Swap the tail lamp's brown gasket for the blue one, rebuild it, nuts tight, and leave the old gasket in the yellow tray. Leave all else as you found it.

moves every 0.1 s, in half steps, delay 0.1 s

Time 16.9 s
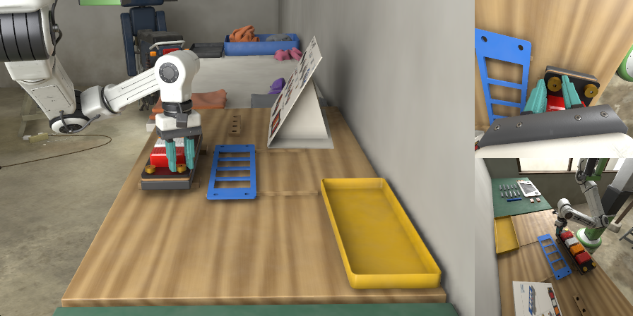C521 R465621549500600500408500462032e394592578

R500500500500594498500e495448538
R498498500500616500500
R498498500500620500500
R500498498500622500500
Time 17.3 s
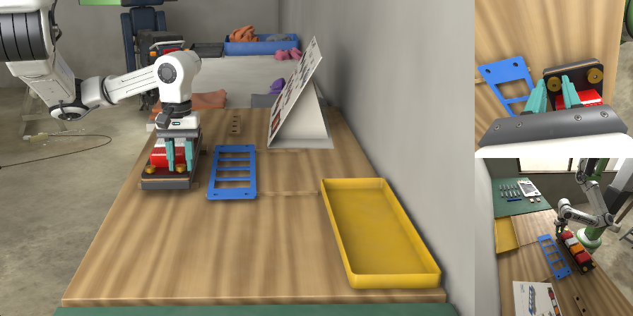C521 R465621549500600500404500527032e394581586

R500498500500622500500e507438532
R500498500500622500500
R500498500500622500500
R500500500500622500500
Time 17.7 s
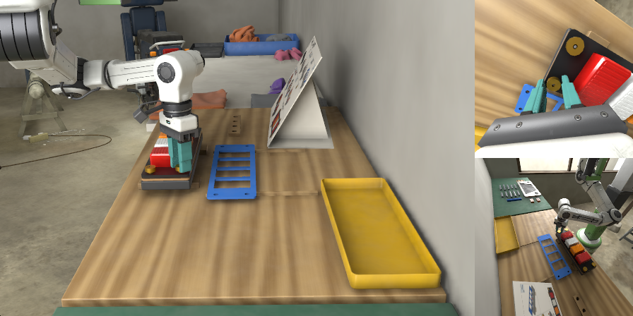C521 R465621549500600500461500592032e395568592

R500500500500620500500
R500500500498620500500e510446519
R500498500500622500500
R500498500500622498500
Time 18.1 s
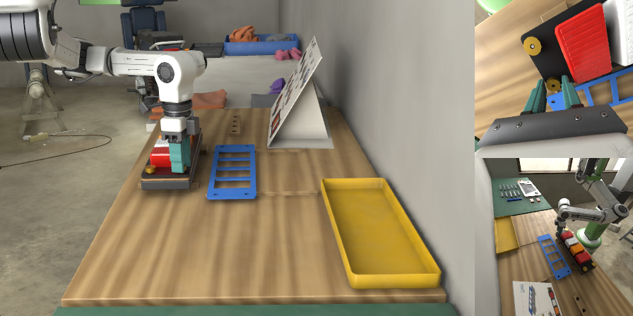C521 R465621549500600500547500588032e398557596

R499500498500622498500
R498500500500622500500
R500498500500622500500
R501498502500620500500
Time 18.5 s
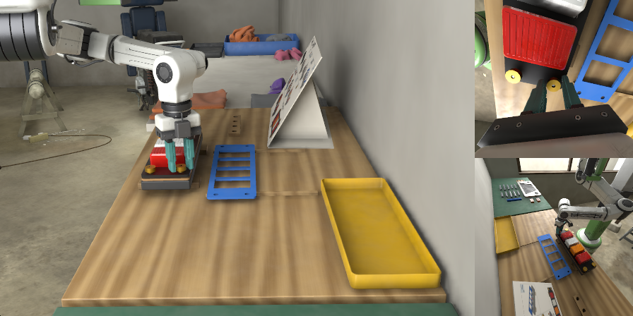C521 R465621548500600500600500508032e400549598

R500500500500620500500e513458507
R500500500500622498500
R500498500500622498500
R500498500500622500500
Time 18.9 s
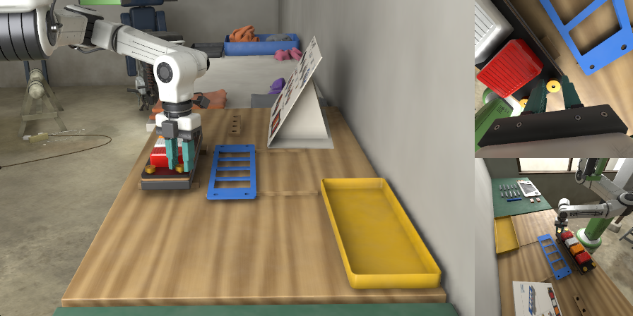C521 R465621549500600500577500436032e403540599

R500500500500622500500
R500500500500622500500e516462502
R498498500500614500468
R500498500500572500500
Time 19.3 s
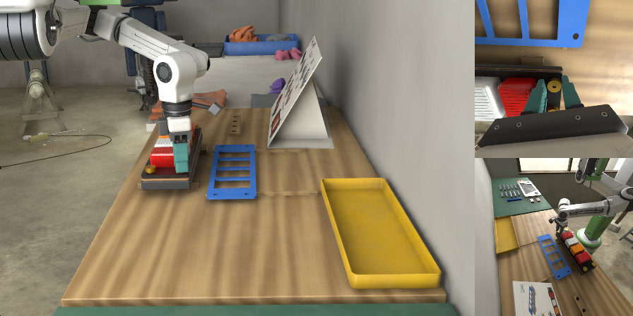C521 R465621549500600500499500400032e407533599

R500500500498526500500
R500500500
R500500502500500500500
hold
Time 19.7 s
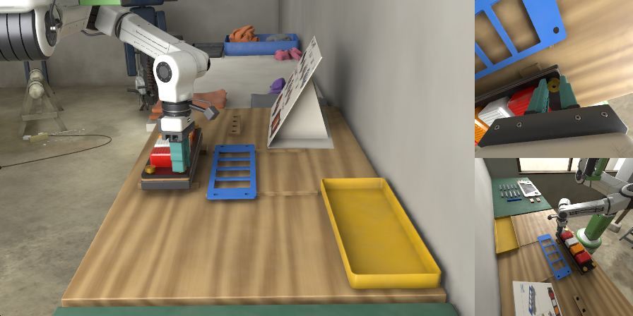C521 R465621548500600500477500403024e407532599

R500500502500492500500
R500500502500450500500
R500500502500404500500
R500500502500382500500
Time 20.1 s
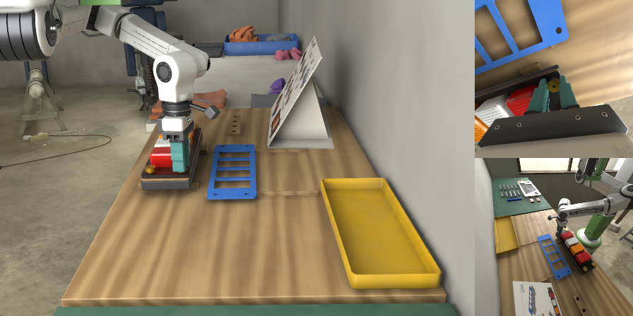C521 R465621548500600500501500400024e405535599

R500500500500378502500
R500500500500378502500
R500500500500378500500e488532497
R500500500500378500500
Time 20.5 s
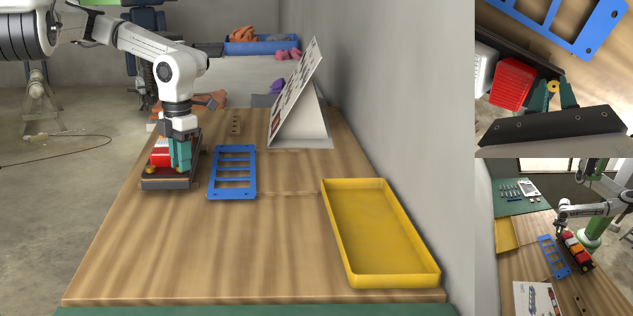C521 R465621549500600500578500437024e402542599

R500500500500378500500
R500500500500378502500
R500500498500378502500
R502500499498378500500e490540491
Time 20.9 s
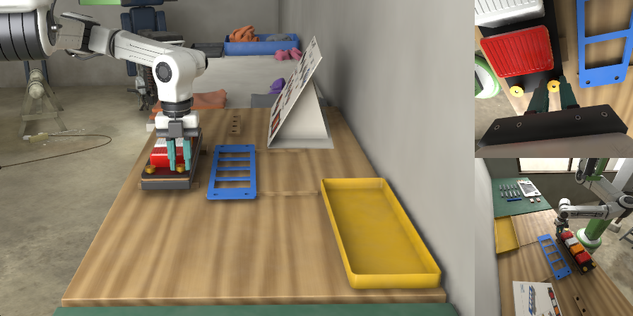C521 R465621549500600500595500532024e399551597

R502500499498378500500
R502500499498378500500
R502500499498378500500
R504500499498378500500
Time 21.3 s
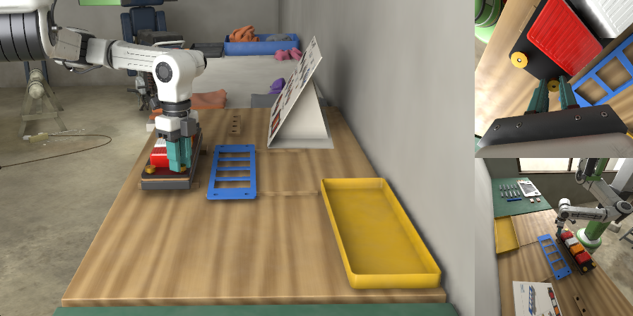C521 R465621548500600500545500589024e397560595

R504500501498378500500
R504500501498380500500e491550479
R504500501500380500500
R504500501500378500500
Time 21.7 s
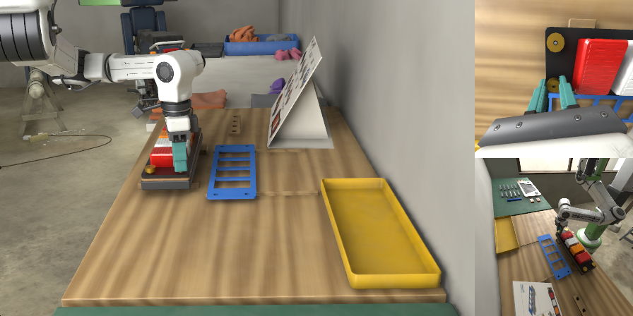C521 R465621548500600500459500591024e395571591

R503500503500376500500
R503502503500378498500e493556470
R503502503500378498500
R503502503500378500500
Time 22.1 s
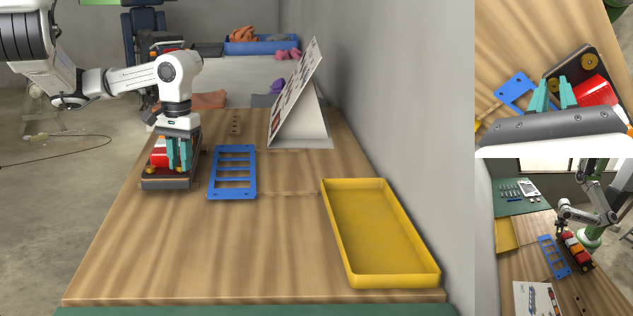C521 R465621548500600500401500515024e394583584

R501502502500386500514e499556461
R501502502500428500508
R501502502500472500500
hold
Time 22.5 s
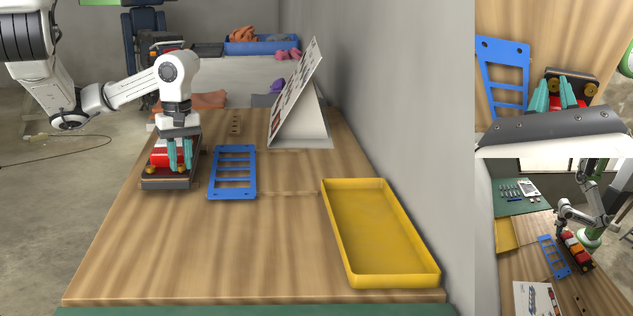C521 R465621548500600500408500462024e394591579

hold
hold
hold
hold
hold
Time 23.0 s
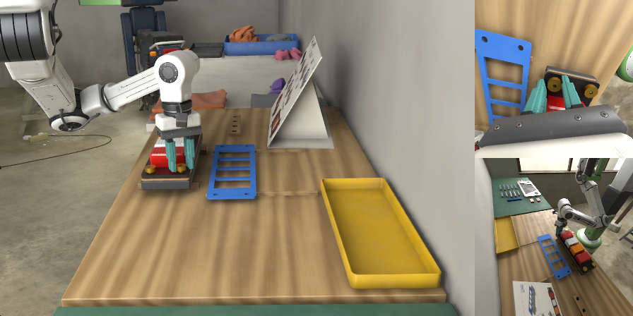C521 R465621548500600500408500461032e394591579

hold
R500498498
hold
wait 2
R498500500500550500500
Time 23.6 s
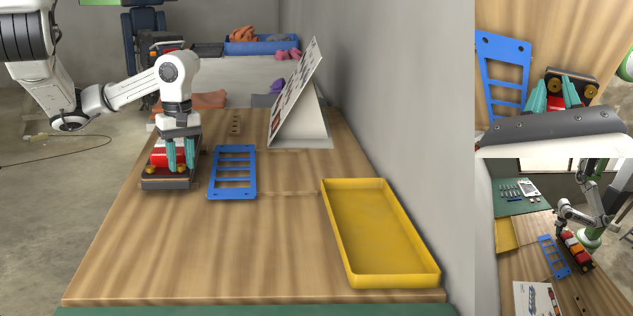C521 R465621548500600500408500461032e394591579

R498500500500598498500
R500498500500620498500e498436543
R500498500500622500500
R500498500500622500500
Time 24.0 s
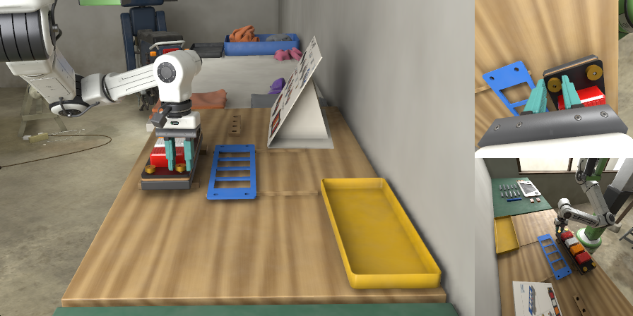C521 R465621548500600500408500538032e394580586

R498500500500620500500
R498500500500620498500e506440528
R500498500500622498500
R500498500500622500500
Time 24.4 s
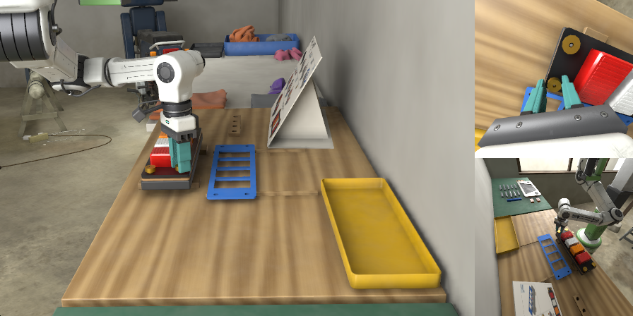C521 R465621548500600500482500598032e395567592

R500500500500622500500
R500500500500622500500
R498498500500622498500e511450513
R500498500500620498500
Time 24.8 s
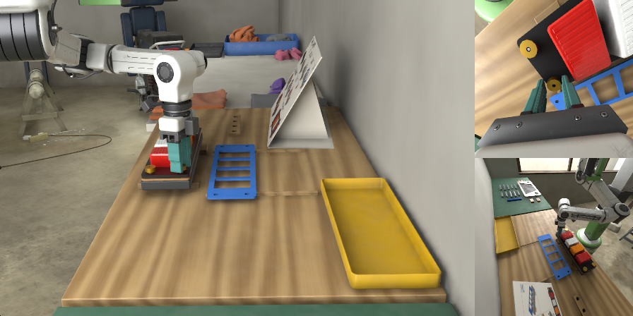C521 R465621548500600500557500582032e398557596

R500500500500620500500
R500500500500622500500
R500498500500622500500
R500498500500622498500e515454506
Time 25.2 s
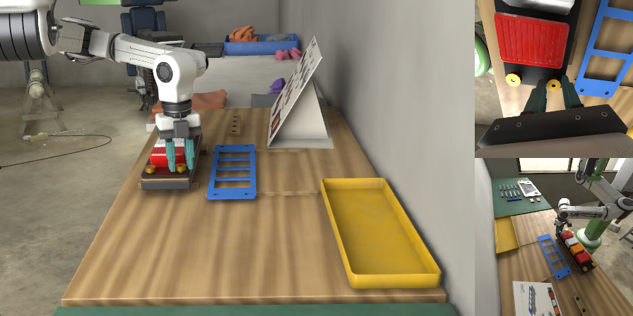C521 R465621548500600500600500508032e401548598

R500500500500622498500
R498500500500622500500
R498500500500622500500
R500498500500622500500
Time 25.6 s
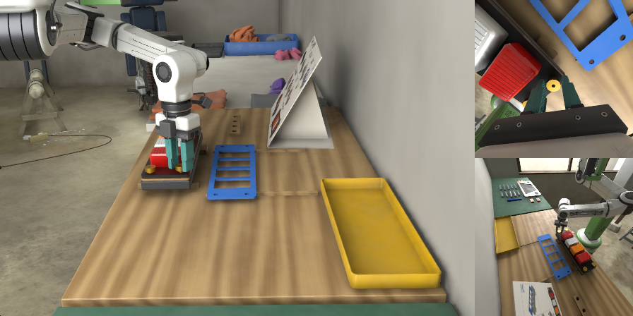C521 R465621548500600500569500427032e404540599

R500498500500620498500
R500500500500620498500
R500500500500614500468
R500498500500574500500
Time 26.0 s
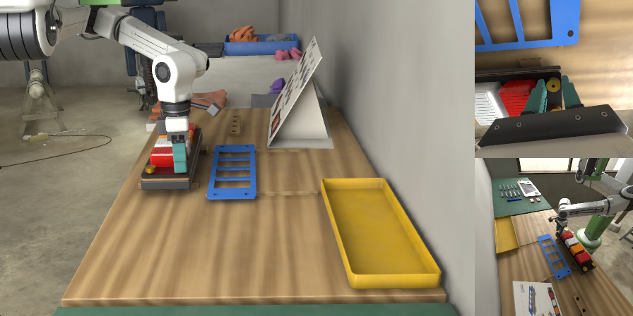C521 R465621548500600500489500401032e406533599

hold
hold
hold
hold
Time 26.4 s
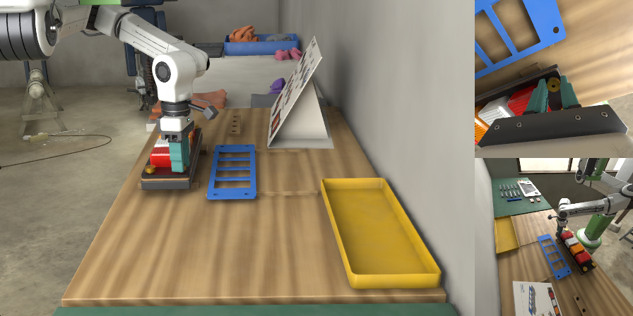C521 R465621548500600500478500403025e407532599

hold
hold
R500500498500492500500e506498499
R500500498500452500500e500506500
R500500498498406501500
